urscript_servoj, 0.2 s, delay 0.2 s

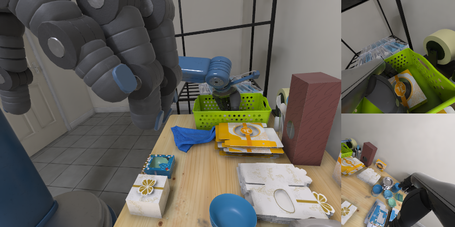R joints 38 34 -24 116 32 -100 34, 739 -259 1106, 0 0 -100, 100 0 0, 136, tips 21 -15 175, 30 148 177, 6 149 178, -18 150 173, -40 147 146. L joints 50 4 -22 34 -20 -78 107, 953 344 777, 20 0 -98, -5 -100 -1, 130, tips 23 8 177, 30 -143 178, 6 -144 178, -18 -144 173, -39 -140 149. Torso joints 488. Camera 863 -388 1145, -26 88 -41, 97 22 -13
servoj([0.6693, 0.5886, -0.4137, 2.0238, 0.5512, -1.7515, 0.5850]) # right
rq_move(0) # right
set_thumb([0.021, -0.015, 0.175]) # right
set_index([0.030, 0.148, 0.177]) # right
set_middle([0.006, 0.149, 0.178]) # right
set_ring([-0.018, 0.150, 0.173]) # right
set_little([-0.040, 0.147, 0.146]) # right
servoj([0.8734, 0.0714, -0.3778, 0.5966, -0.3534, -1.3559, 1.8692]) # left
rq_move(12) # left
set_thumb([0.023, 0.008, 0.177]) # left
set_index([0.030, -0.143, 0.178]) # left
set_middle([0.006, -0.144, 0.178]) # left
set_ring([-0.018, -0.144, 0.173]) # left
set_little([-0.039, -0.140, 0.149]) # left
set_torso([0.488])

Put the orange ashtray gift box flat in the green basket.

servoj([0.6686, 0.5892, -0.4131, 2.0258, 0.5513, -1.7522, 0.5856]) # right
servoj([0.8362, 0.1027, -0.3582, 0.8080, -0.3404, -1.5007, 1.7906]) # left
rq_move(0) # left
set_thumb([0.020, 0.016, 0.174]) # left
set_middle([0.006, -0.148, 0.178]) # left
set_ring([-0.018, -0.145, 0.173]) # left
set_little([-0.039, -0.144, 0.148]) # left
